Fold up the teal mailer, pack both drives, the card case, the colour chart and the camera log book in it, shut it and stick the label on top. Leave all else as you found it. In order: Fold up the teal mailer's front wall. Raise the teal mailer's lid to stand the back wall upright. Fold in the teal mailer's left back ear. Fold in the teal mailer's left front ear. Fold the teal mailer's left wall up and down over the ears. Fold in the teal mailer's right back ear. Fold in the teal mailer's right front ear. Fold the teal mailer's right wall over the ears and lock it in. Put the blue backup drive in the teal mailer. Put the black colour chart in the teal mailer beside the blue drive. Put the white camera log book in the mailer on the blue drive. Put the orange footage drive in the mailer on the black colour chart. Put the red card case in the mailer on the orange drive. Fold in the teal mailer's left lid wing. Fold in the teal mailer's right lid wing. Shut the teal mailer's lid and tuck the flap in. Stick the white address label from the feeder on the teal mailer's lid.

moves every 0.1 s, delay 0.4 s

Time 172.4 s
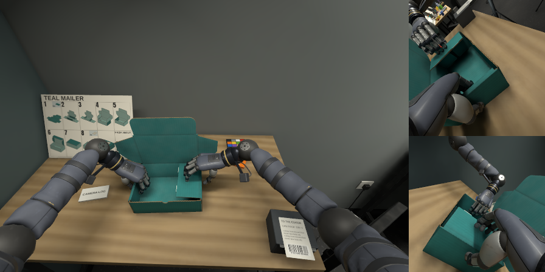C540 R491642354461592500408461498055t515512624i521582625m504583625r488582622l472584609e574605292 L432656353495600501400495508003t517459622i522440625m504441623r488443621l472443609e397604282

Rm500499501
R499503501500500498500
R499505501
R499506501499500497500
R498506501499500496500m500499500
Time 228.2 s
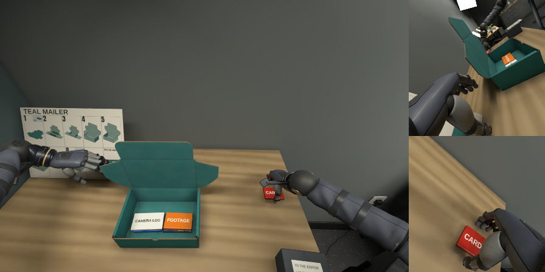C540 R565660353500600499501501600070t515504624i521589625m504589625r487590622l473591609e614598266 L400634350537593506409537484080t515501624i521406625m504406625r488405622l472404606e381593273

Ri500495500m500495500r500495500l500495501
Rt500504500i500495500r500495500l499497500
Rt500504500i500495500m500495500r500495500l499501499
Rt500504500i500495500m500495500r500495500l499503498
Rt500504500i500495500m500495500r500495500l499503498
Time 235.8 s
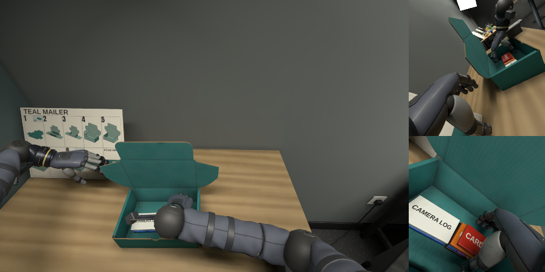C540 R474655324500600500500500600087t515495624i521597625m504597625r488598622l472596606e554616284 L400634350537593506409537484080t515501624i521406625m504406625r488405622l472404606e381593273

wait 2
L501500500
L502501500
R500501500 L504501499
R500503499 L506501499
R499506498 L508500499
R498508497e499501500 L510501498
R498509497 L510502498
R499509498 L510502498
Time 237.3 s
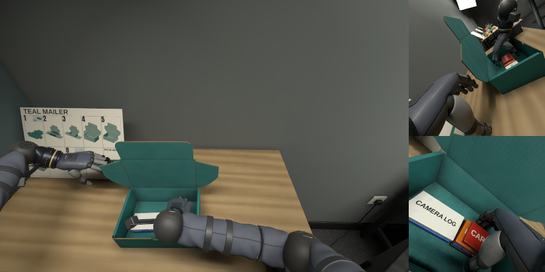C540 R473660323500600500500500600088t515495624i521598625m504598625r488598622l473598606e553617283 L405635349537593506409537484080t515501624i521406625m504406625r488405622l472404606e381595270

L502501497
Rt500502500 L501501495e494498492
R501510499m501502502 L501501492
L500501491500499500500i499500500
Rt501503501 L501502490500498500500
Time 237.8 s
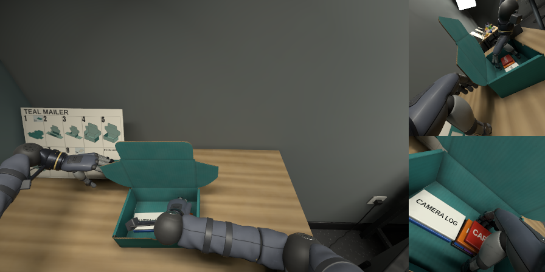C540 R473661324500600501500499600088t515494624i521598625m504597624r488598622l473598606e553617284 L409635348537593506409537484080t515501624i521406625m504406625r488405622l472404606e380596269

Rm501502502 L501502489500498500500
Rt501503501 L502502489500498500500
Rm501503502 L503502489500497499500
Rt501504501 L505503488500496499500i502499500
Rt502504501 L506503488500495499500
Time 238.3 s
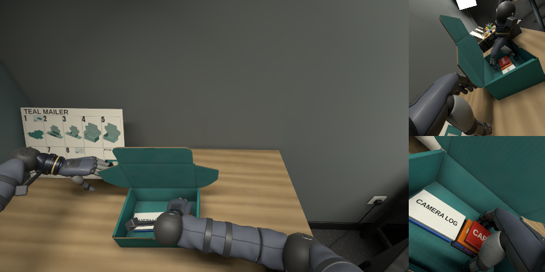C540 R473661324500600502500498600089t514494624i521598625m504597625r488598622l473598606e553617284 L409635344536593507409537483080t515501624i520406625m504406625r488405622l472404606e377596263

L508502488500495499500i503497500
Rm502503501 L510502489500494498500
Rm502504501 L511502489500493498500i503495500
Rt502504501 L511501490500492498500
L513501491501492498500i503494500
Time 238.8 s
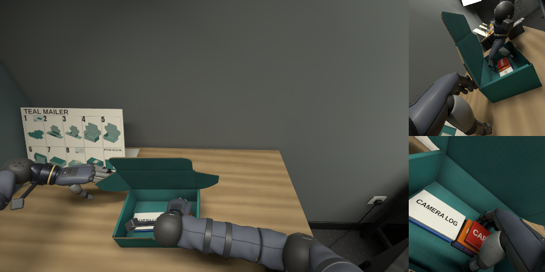C540 R473661324500600502500498600088t514494624i521598625m503597625r488598622l473598606e553617284 L411636337536593510411538476079t515501624i519408625m504406625r488405622l472404606e372595253

L514501492501491498500i503494499e494492481
Rt502504500m502504501 L514501494501491498500
L514501496500491499500i502494499
Rt503505500 L514502497500491499500
L514501498500492499500i501495499
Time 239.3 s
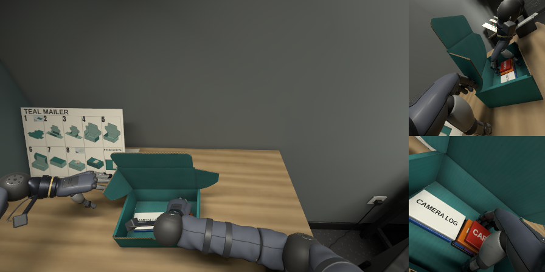C540 R473661324500600502500498600088t514495624i521598625m504598625r488598622l473598606e553617284 L417637331537591516416540464079t515501624i521408626m504406625r488405622l472404606e369593241

Rt503505501 L513500498500493500500
L512500499500493500500
Rt503505502 L511500501500493500500i500497499m500499500
L510500503500493500500
L510501503500494500500i499500500m501497500
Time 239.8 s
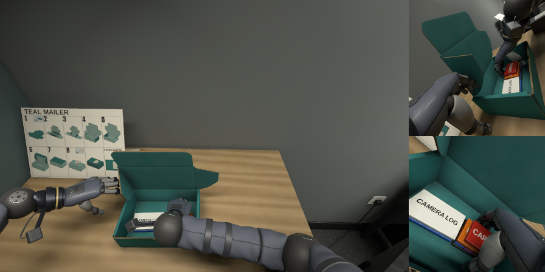C540 R473661324500600502500498600088t515495624i521598625m504599625r488598622l473598606e553618284 L424637328535591523424542451081t515501624i522405626m504406625r488405622l472404606e366589234

L509501503500495500500m501496500
L507500503500496500500i500501500
Rm502503501 L504500504i500502500m501495499
hold
L501501503m501494499
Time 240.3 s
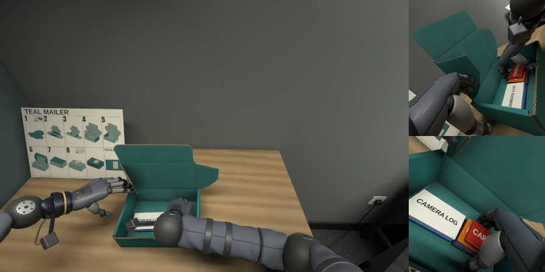C540 R473661324500600502500498600088t515495625i521598625m504599625r488598622l473598606e553618284 L429637328532591528431543441080t515501624i522403625m503408625r488405622l472404606e365585233

Li500501500
L500501503500500501500
Lm501495500
hold
L501501503
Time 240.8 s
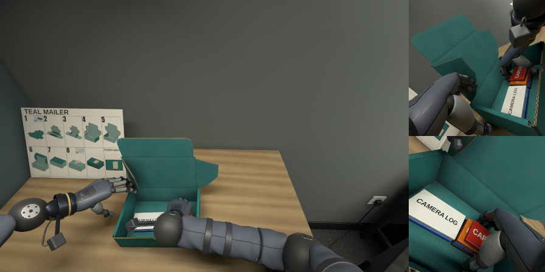C540 R473661324500600502500498600088t515495625i521598625m504599625r488598622l473598606e553618284 L431636328532590529434543438080t515501624i521405625m504407625r488405622l472404606e364583233

L502500503e498495504
L502500504500499500500
Rt502504500 L502500505
Lm501497500
L497501502499501501500
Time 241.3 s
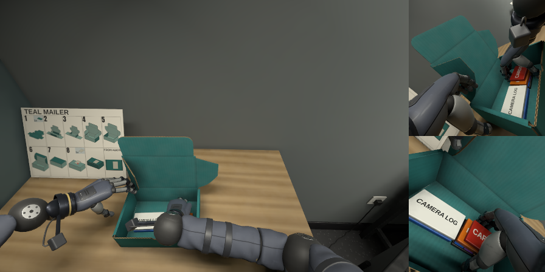C540 R473661324500600502500498600088t515495625i521598625m504599625r488598622l473598606e553618284 L431636328531590529434543438081t515501624i521405625m504405625r488405622l472404606e364583234

L493502500499503501500
L489502499500505500500m501498500
L487503500500505500500m501499500
Rm501503501 L487502502500504500500
Rt502504501 L488502502499503500500m500501500
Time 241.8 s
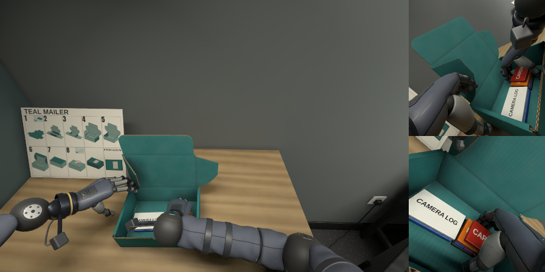C540 R473661324500600502500498600088t515495624i521598625m504599625r488598622l473598606e553617284 L431636328531591529434542437081t515501624i521405625m504404625r488405622l472404606e363581235

L488502502499503500500m499501500
Rt502505502 L487502503m499502500
L485502504500501500500
L485501505500501500500
L487501505
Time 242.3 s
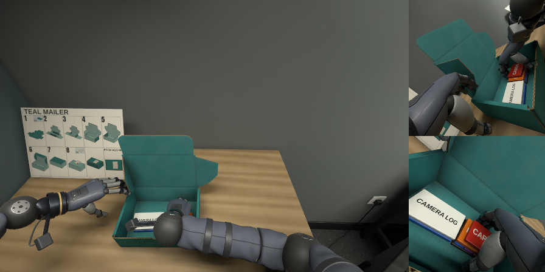C540 R473661324500600502500498600088t515495624i521598625m504599625r488598622l473598606e553617284 L426636327533590527430543443081t515501624i521406625m505403625r488405622l472404606e364585232

Rt502504501m501502501 L490501505
Le499496502
hold
Rt502504500
Rm501503501
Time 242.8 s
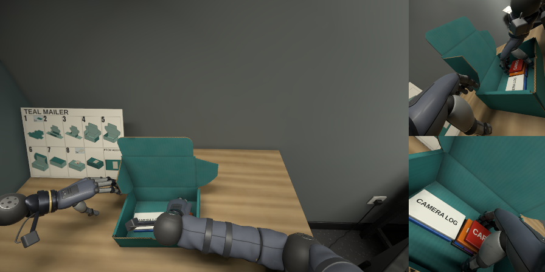C540 R473661324500600501500499600087t515496625i521598625m504599625r488598622l473598606e553617284 L419636328534590526429543444080t515501624i522406625m504405625r488405622l472404606e365587231

hold
hold
L499502504
L499503505
hold
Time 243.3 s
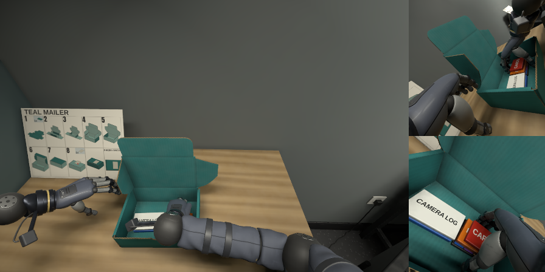C540 R473661324500600502500498600088t515495624i521598625m504598625r488598622l473598606e553618284 L417637329534590526429543444080t515501624i522406625m504405625r488405622l472404606e365586231

hold
L499501501
R501508501 L498501498499498501500t500504500i499496500m500496500r500496500l500497499
R501505501 L497500495498495502500
R501500501 L496499490496491504500t500503500
R501495501t501503501 L495498486495489505500
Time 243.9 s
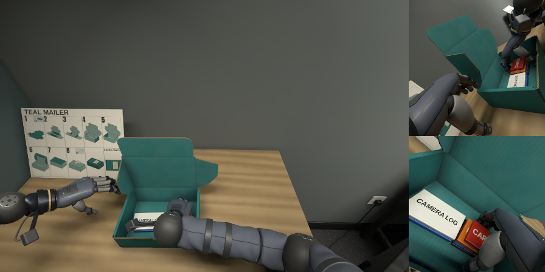C540 R473661324500600502500498600088t515495624i521598625m504599625r488598622l473598606e553618284 L417637329534590526429543444080t515501624i522406625m504405625r488405622l472404606e365587232

R501488502t499499500 L497498484495488505500e491462492
R501482501t498497499m499498499 L499498484496488505500
R502477500t498497499 L501497485496489504500e497478492
R503472499 L502498485495490503500
R503469499t500499500e500492511 L502498486494489503500e502504483
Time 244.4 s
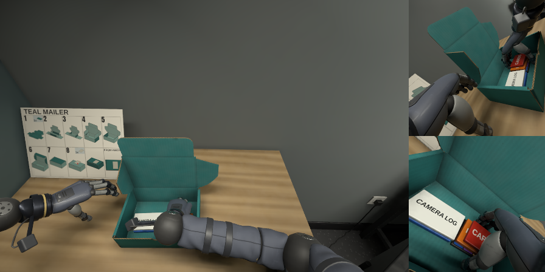C540 R473660323500600500500500600085t517499625i521598625m505601626r488598622l473598606e553617283 L415637324526593525434536434088t515505624i521402625m504401625r488402622l472401605e362575227

R503470498t500499500 L505499485494487503500
R504473498 L508498485495486503500e509530476
R506479498 L511497485495486503500
R511486498500499500500 L513498486494486503500
R520490498500496500500 L515499489494487503500
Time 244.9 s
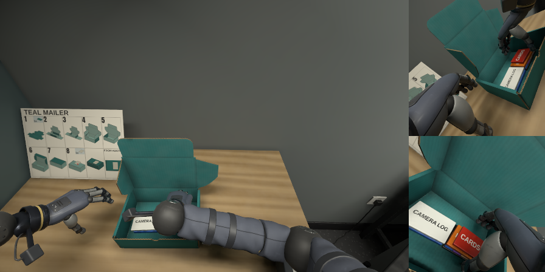C540 R474647323500600500500500600087t515496624i521598625m504599625r488598622l473598606e554614287 L415636316514597521447525419088t515505624i521402625m504401625r488401622l472401605e361567222

R530493497501494500500e534496499 L517499493495489502500
R537494496501492500500 L518499497496491501500
R540495496501490500500 L519500499496492501500e504517519
R539497496501490500500 L521500500496492501500
R536498497502490500500 L523500501497493501500
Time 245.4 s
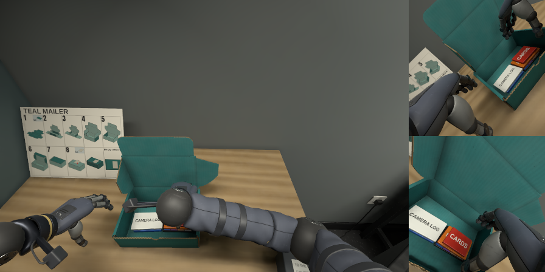C540 R480636322500600500497500600088t515495624i521598625m504599625r488598622l473598606e558611289 L421634308505599513468514406088t515505624i521402625m504401625r488401622l472401605e365580214

R531500499502489500500 L525500502497494501500
R527501501502489501500 L527500503497494500500
R526501501502488501500 L527500504497495500500
R527501501503488501500e541483483 L525500504497495500500
R528501501503487502500 L522499503498496500500
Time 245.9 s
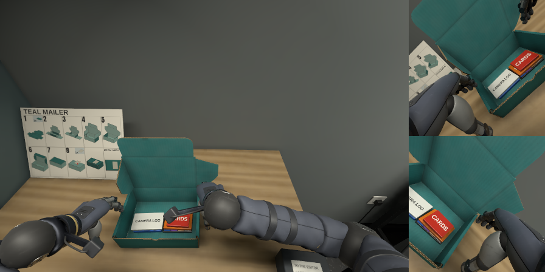C540 R500634320500600503480497598088t515495624i521598625m504599625r488598622l473598606e582609285 L431634307501600507483507402088t515505624i521402625m504401625r488401622l472401605e368592224

R527501501503487502500 L518499504499497500500
R525501501503486502500 L514500508499497500500
R522500501503486502500 L511502512499497500500
R520500503503487503500 L510504517499497500500
R517501503503487503500 L509505520
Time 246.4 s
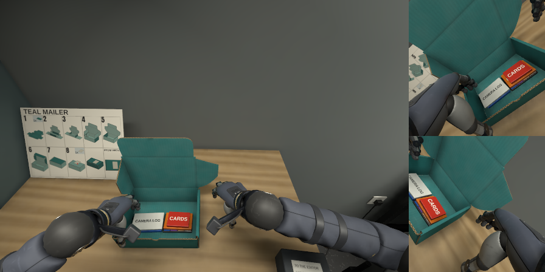C540 R514634321497600508459491591088t515495624i521598625m504599625r488598622l473598606e604601276 L445634309501600502493502400088t515505624i521402625m504401625r488401622l472401605e381611237

R513501503503487502500 L508505520500498500500
R510501504503488502500 L505507517
R507501506502488503500 L503509512
R505501509502488503500 L501510508500500500500
R504502513502488503500 L500514506
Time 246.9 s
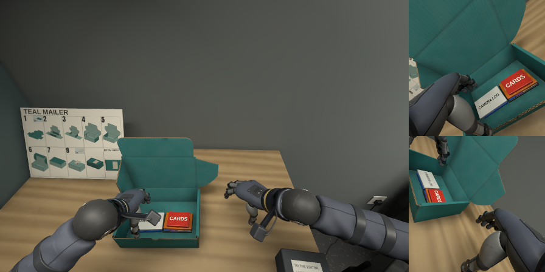C540 R525635322490599512438484577088t515495624i521598625m504599625r488598622l473598606e620590265 L451635316500600500498500400088t515505624i521402625m504401625r488401622l472401605e391618246

R504502516502489503500 L499517504
R504502518502489504500 L500519502
R503501518502489504500 L500520501
R503500519502490503500 L500520501
R503500518502490503500 L500520500e499501494
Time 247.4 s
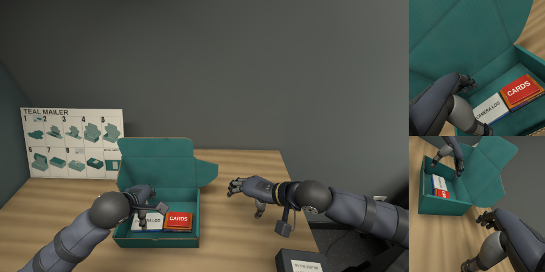C540 R529635326482598514423478560088t515495624i521598625m504599625r488598622l473598606e624583264 L453641323500600500499500400088t515505624i521402625m504401625r488401622l472401605e394620249

R501500517502490503500e493504510 L500522499
R499501516501491503500 L500521499
R497500517501491502500 L500518500
R494500517501490502500 L500515501
R492499518501490503500 L500512501
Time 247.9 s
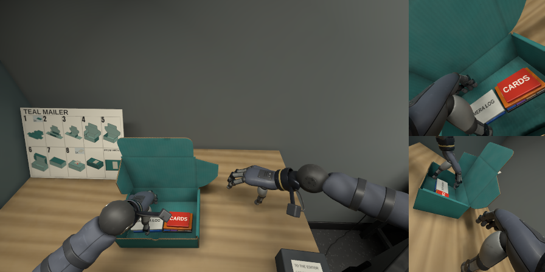C540 R531635336474596513415471543088t515495624i521598625m504599625r488598622l473598606e622580269 L453651323500600500499500400088t515505624i521402625m504401625r488401622l472401605e395621245

R491499517501491503500 L499510500
R491499515501493502500 L499508499
R492499513501494502500 L499510498
R494500511500496501500 L499511499m499499501
R496501507500498500500 L499512499
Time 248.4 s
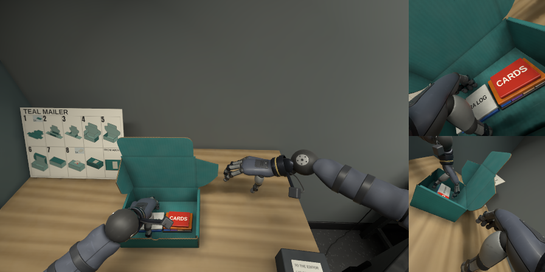C540 R528635345467594509410466526088t515495624i521598625m504599625r488598622l473598606e615586276 L453660324500600500499500400088t515505624i521402625m504402625r488401622l472401605e395622242

R498500504500499500500 L499512498
Lt501498501
Lm499497502
Lt501497501
Lm499496502
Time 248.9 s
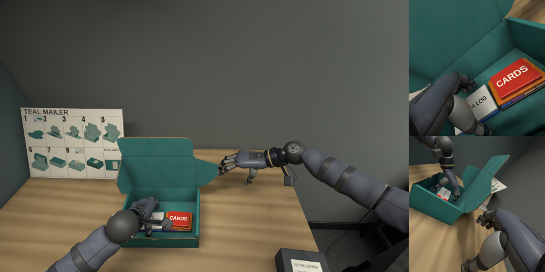C540 R524635352463593507409463517088t515495624i521598625m504599625r488598622l473598606e607589283 L453661325500600502499502400089t514506624i521402625m504403624r488401622l472401605e395623243

Lt502497500m500496501
R499501504
Lm500496501
Lt502497501
R499501502 Lm500496501
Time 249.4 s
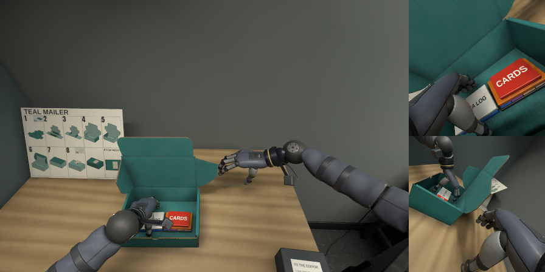C540 R524635352463593507409463517088t515495624i521598625m504599625r488598622l473598606e607589283 L453661325500600502499502400088t514505624i521402625m504403625r488401622l472401605e395623243

Lm499495501
hold
R497502502 Lt503497501
R493502501
R489502500
R485501499 Lm500495501
R484501499e496498505
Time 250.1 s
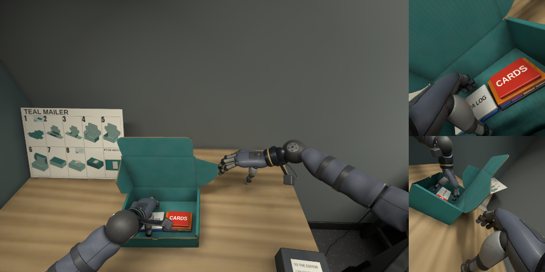C540 R524635352463593507409463517088t515495624i521598625m504599625r488598622l473598606e607589283 L453661325500600502499502400088t514505624i521402625m504402625r488401622l472401605e395623243

R485502499 Lm500494501
R488502499 Lt503497500
R491502498
R495502498 Lm499494501
R498501497
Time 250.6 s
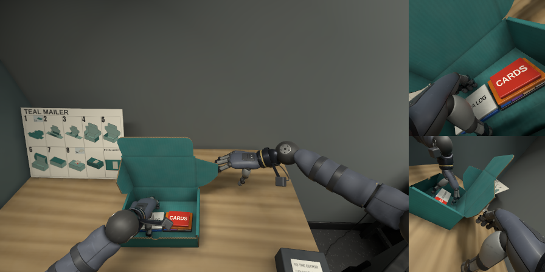C540 R518635351463593507409463517088t515495624i521598625m504599625r488598622l473598606e605589285 L453661325500600502499502400088t515505625i521402625m504402625r488401622l472401605e395623243

R499501496500501500500i500501500 Lm499494501
R498501494
R498501492500501500500
R498501490500502500500
R498501489 Lt503496502m499493501
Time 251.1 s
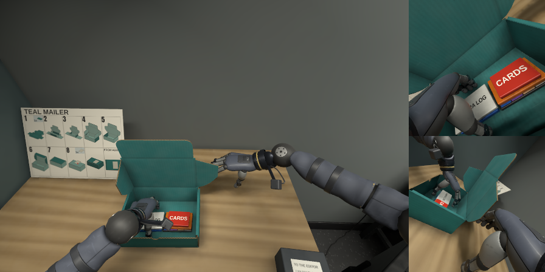C540 R515635349463593507409463517088t515495624i521598625m504599625r488598622l473598606e604589285 L453661325500600502499502400088t515505624i521402625m504402625r488401622l472401605e395623243

R498501489500502500500
R496501489499503500500 Lt504496501
R494501489499504500500 Lm499493500
R492501489500505500500e507493497
R490502488501506501500
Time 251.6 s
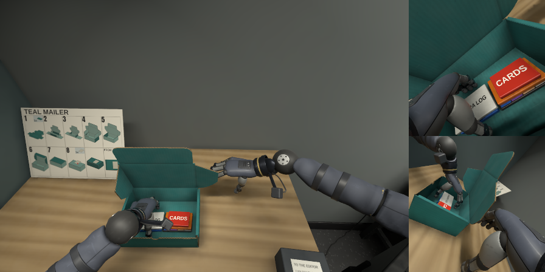C540 R514635343463593508409462519088t515495624i521598625m504599625r488598622l473598606e608589282 L453661325500600502499502400088t515505624i521402625m504402626r488401622l472401605e395623243

R488502489500506501500
R487502489500506501500
R486502490500508502500i503503500
R485502489500508502500
R483501489501508502500i504506499 Lm500492500
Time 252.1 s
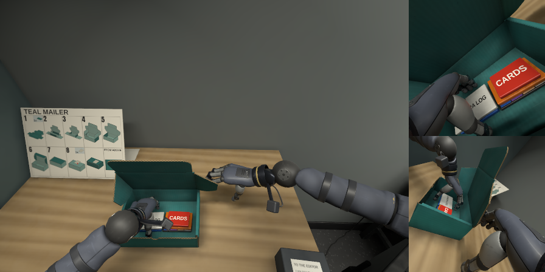C540 R511636337463592512412461529087t515495624i519597626m504599625r488598622l473598606e612586280 L453660325500600502499502400088t515505624i521402625m504402625r488401622l472401605e395622243

R481501490501508501500 Lt505496501
R478502490500507500500i506510498 Lm500492501
R477502491499506500500i508511498
R477502493499506500500i510511498 Lm501492501
R478502495500506499500i511511498 Lt506494502
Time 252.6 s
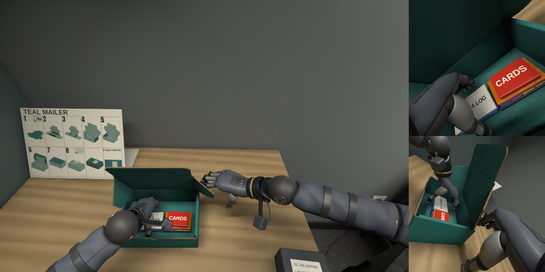C540 R506635332463591520420458542085t515495624i515592626m504599625r488598622l473598606e612588277 L452660324500600502499502400088t514505624i521402625m503402625r488401622l472401605e394622242

R480502496500505499500i512510498 Lt507494502m502492501
R480502497499505499500i512510498 Lm503493501
R480501499500505499500i511510498
R480501499500505499500i512511498 Lt504493501i500503501m502501500
R482500499500504500500i512512498 Lt503486502i500507501m502507500
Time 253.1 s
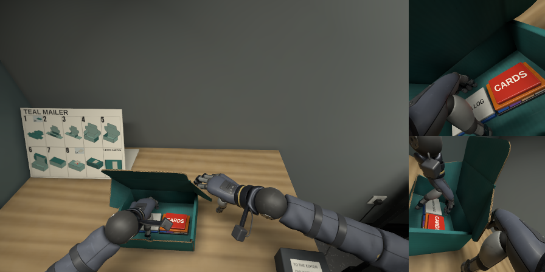C540 R499635330466590526428457555088t515495624i516596625m503599625r488598622l473598606e605604271 L452661325499600502500502400090t513506624i521402625m502400625r488401622l472401605e394622242

R485500498500502500500i513512497 Lt503478503i500510502m502510501
R490502499500501499500 Lt504476503i500510501m502510501
Ri503500500 Lt505478503
Ri499497501 Li500508501
Ri497495502 Lt505483502i501505501
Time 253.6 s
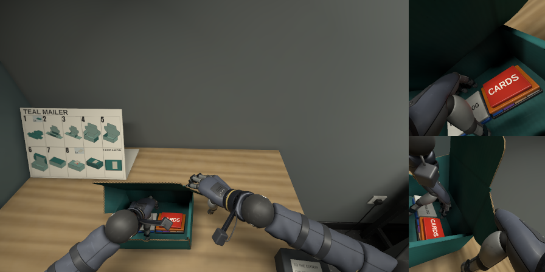C540 R493635330469590530436457563092t515495624i526605624m504599625r488598622l473598606e597613268 L452661325500600502500502400093t511507624i520403625m503395624r488401622l472401605e395622242

Ri496493502 Lt505487502i501503501m500504501
Ri496493502 Lt504490502i501502501m500503501
Ri496492502 Lt504492501i501500500m500502501
R500503503500499498500i496492502 Lt504493501
R503503505500497498500i498492502 Lt504489501i501502500
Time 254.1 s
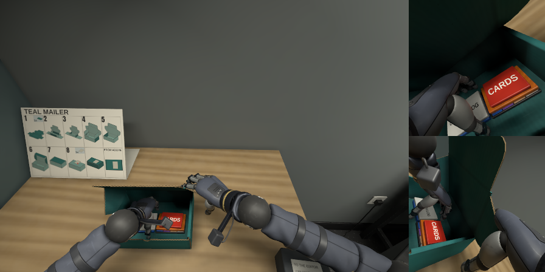C540 R492635330469590530436457564092t515495624i529606624m504599625r488598622l473598606e595615269 L452660325500600501499501400084t511502625i520407626m504400625r488401622l472401605e395622243

R509504508500495498500i497493501 Lt504490501i501501500
R515503512499493499500i498494501 Lt504492501i501500500
R518502515499491499500i498494501 Lt504494501i501499500
R519501516499490499500i499495501 Lt504496501i501498500
R517500516499490499500i499499500 Lt504497501i501497500m500501501
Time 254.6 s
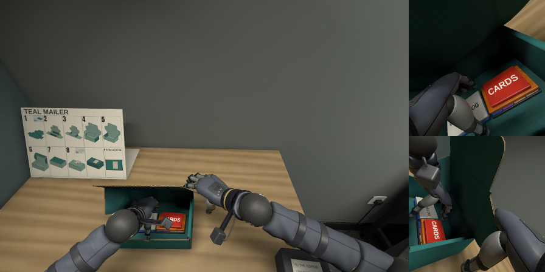C540 R493635331469591529434458562089t515495624i523600625m504599625r488598622l473598606e597613270 L453660325500600501499501400084t511503625i520407626m504400625r488401622l472401605e395622243

R515500516499490499500i500503499 Lt504498501
R513500515499489499500i500504499e511459520 Lt504498501
R513500515499490499500 Lt504499501i500499500
R514500517499491500500e503474513 Lt504498501
R513501516499490500500 Lt504496501
